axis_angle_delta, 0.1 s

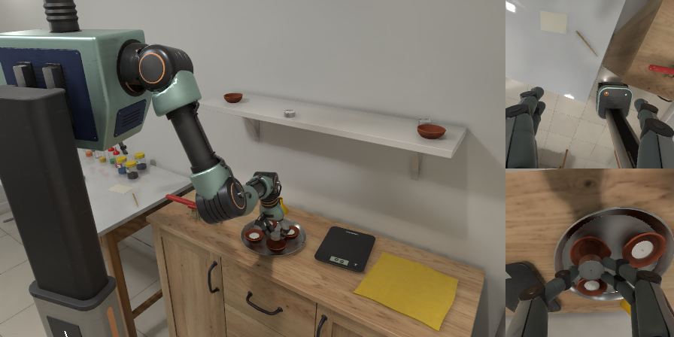R 394 -405 73, 25 -8 -97, 30 95 -1, 31, tips 0 -24 146, 12 26 147, -12 24 147. L 482 335 273, 0 0 -100, 0 -100 0, 126, tips 0 75 145, 12 -74 147, -12 -74 147. Base. Camera -648 -700 834, 85 31 -43, 33 -94 -2

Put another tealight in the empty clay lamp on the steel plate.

right position: 0.0 -0.1 -0.2; gripper: 1.6; thumb: 0.0 0.5 -0.1; index: 0.0 -0.4 -0.1; middle: 0.0 -0.4 -0.1
left position: 0.0 0.0 0.0
base: 0.0 0.0 0.0
